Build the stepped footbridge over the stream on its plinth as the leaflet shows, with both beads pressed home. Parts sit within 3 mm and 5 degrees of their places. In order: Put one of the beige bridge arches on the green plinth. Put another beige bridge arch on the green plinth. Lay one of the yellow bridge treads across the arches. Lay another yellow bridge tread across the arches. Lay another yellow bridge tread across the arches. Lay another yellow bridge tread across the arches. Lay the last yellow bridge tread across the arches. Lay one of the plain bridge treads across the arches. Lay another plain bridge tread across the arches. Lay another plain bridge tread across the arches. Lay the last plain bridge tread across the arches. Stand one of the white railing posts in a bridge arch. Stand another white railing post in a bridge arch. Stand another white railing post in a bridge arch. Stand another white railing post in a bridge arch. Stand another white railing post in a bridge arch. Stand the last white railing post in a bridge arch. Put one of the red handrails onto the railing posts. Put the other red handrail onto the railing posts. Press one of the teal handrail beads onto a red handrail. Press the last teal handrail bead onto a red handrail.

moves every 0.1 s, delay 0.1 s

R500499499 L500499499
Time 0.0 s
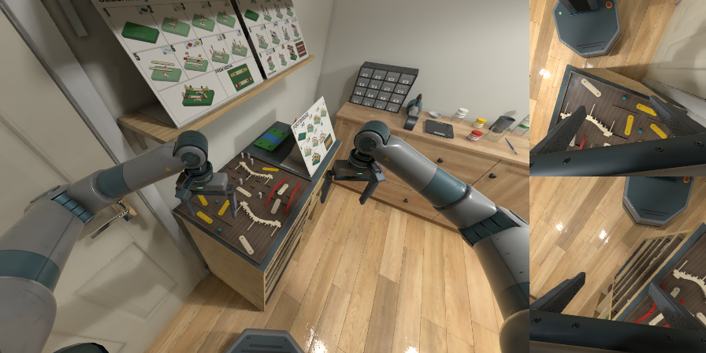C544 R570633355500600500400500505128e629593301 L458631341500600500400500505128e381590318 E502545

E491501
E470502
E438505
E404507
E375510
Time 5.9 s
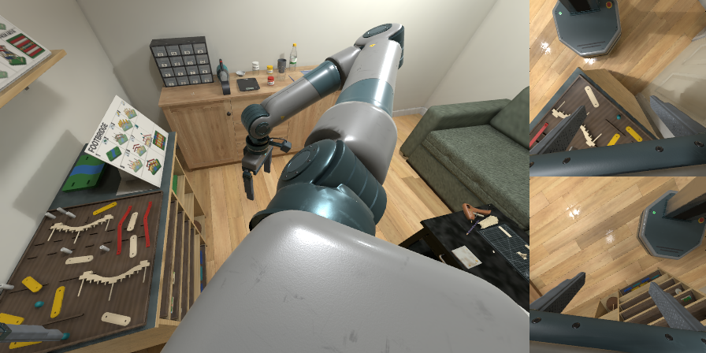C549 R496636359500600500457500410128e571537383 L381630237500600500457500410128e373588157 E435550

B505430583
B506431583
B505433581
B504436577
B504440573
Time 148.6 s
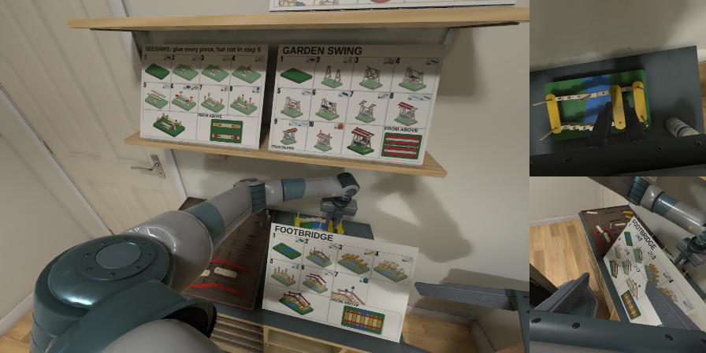C535 R566597282447571547567500574113e644595194 L573667389503599513598500478021e487598365 E542536

hold
hold
L499499500500500500515
L499499500500500500509
hold
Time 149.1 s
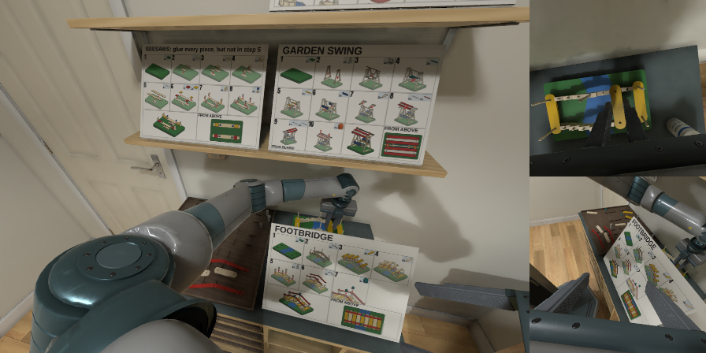C535 R566597282447571547567500574113e644595194 L573668389503599513598500478030e487598364 E542536

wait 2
L499499499
L499498499
L499493499
L498487500
L493480501
L486477502
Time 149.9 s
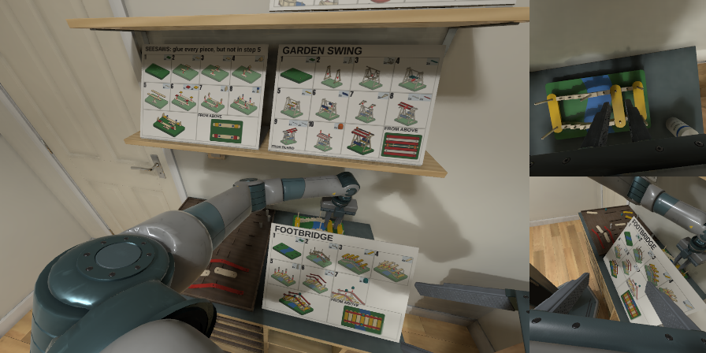C535 R566597282447571547567500574113e644595194 L573666389503599513598500478030e487598365 E542536

L481479503
L481483503500500500500
L486489502
L492494501
hold
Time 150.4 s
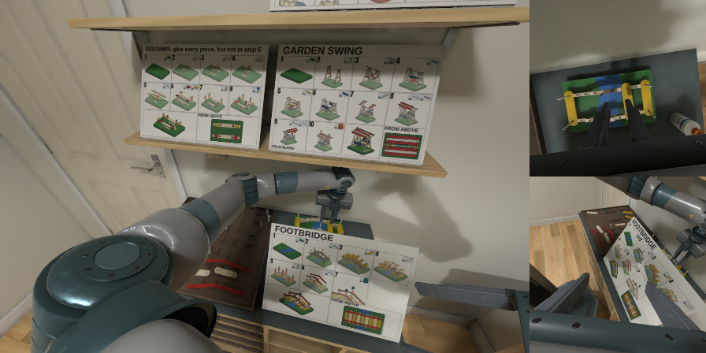C535 R566597282447571547567500574113e645595194 L568659390503599513598500478030e482595368 E542536

hold
hold
hold
L489498501
L478498504
L463498507
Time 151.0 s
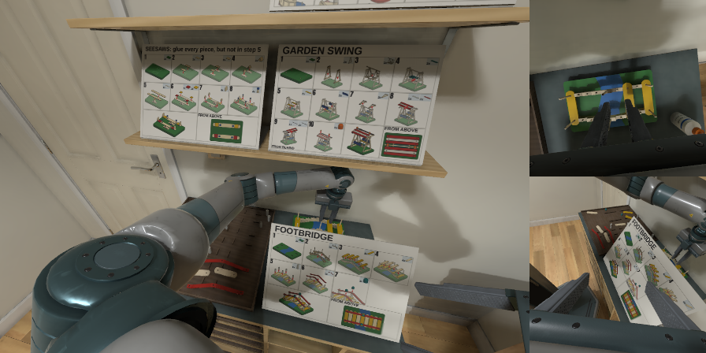C535 R566597282447571547567500574113e644595194 L567659390503599513598500478030e480595368 E542536

L452499509
L442498510
L436498509
L433499506
L431501503
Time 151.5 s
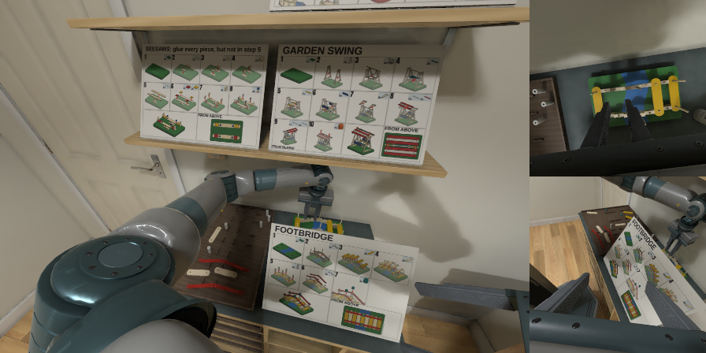C535 R566597282447571547567500574113e644595194 L546658394503599513598500478030e457594371 E542536

L432503498
L432505494
L432505490
L431505489
L431506490500502501500
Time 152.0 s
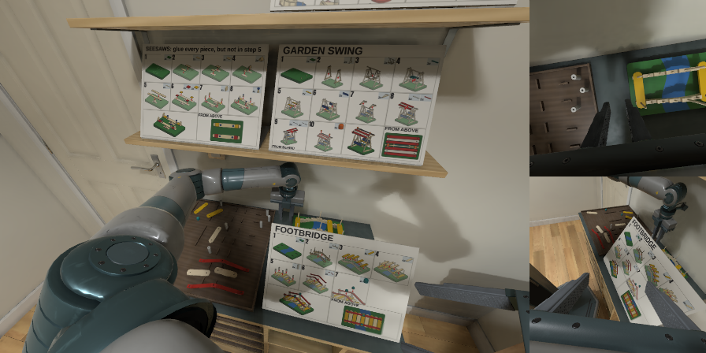C535 R566597282447571547567500574113e645595194 L521660394503599514598500478030e435591370 E542536

L431507493501505501500
L433506499502511502500
L436505506503516503500
L439504511503520504500
L442505515504522504500
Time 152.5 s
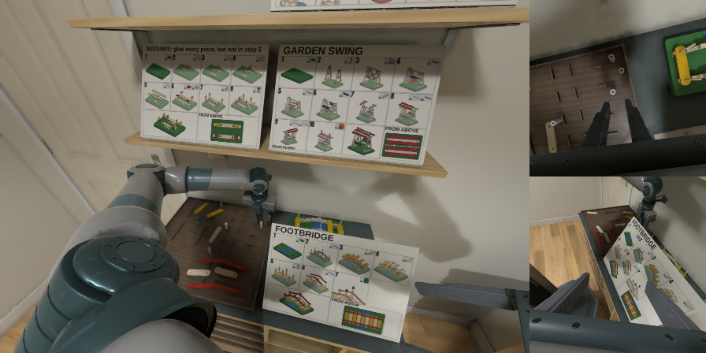C535 R566597283447571547567500574113e645595194 L492663393503599516594503466030e407580362 E542536

L443504516504523504500
L444504516505524504500
L443502516505524504500
L444502519505523504500
L444502523504520504500
